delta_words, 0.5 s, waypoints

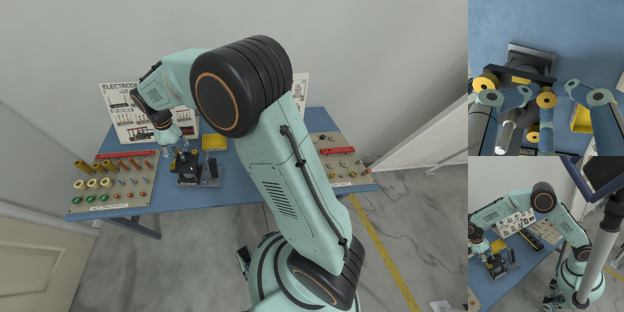R -235 512 390, 0 100 0, 31 0 95, 19, tips 0 -17 146, 17 8 146, -15 10 147. Base. Head -24 54. Camera 1520, 0 81 58, 100 0 0

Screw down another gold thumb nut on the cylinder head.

R right 1 up 1 near 1 cw 35 close 16t500514493i478492488m520487488 B500500500
